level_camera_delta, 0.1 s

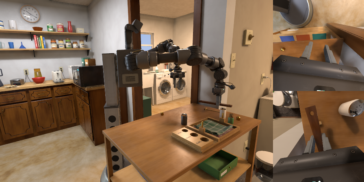R 582 347 1055, 1 100 1, -69 1 -72, 23. L 335 247 1257, 0 100 0, 96 0 28, 38. Base. Camera 1273, -1 21 98, 100 4 0

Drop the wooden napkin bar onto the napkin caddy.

R489465484500491500477 L500500500 B500500500
